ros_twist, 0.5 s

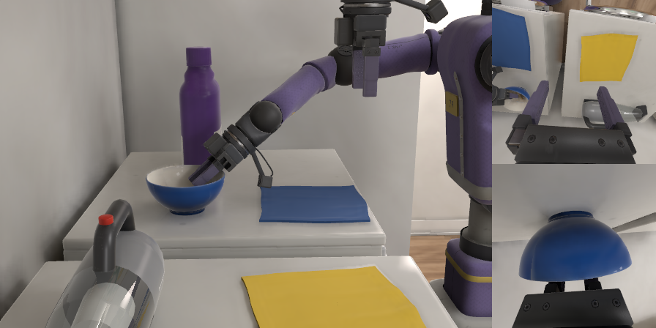R 589 24 57, 74 25 -62, -32 95 0, 20. L 328 277 271, 0 0 -100, 0 100 0, 68. Camera 488 1072 381, 1 -96 -27, -100 0 -2

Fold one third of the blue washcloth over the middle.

right_twist: {linear: {x: -0.035, y: -0.012, z: 0.087}, angular: {x: 0.00, y: 0.00, z: 0.00}}
right_gripper: {position: 0.020}
left_twist: {linear: {x: 0.000, y: 0.000, z: 0.000}, angular: {x: 0.00, y: 0.00, z: 0.00}}
left_gripper: {position: 0.068}
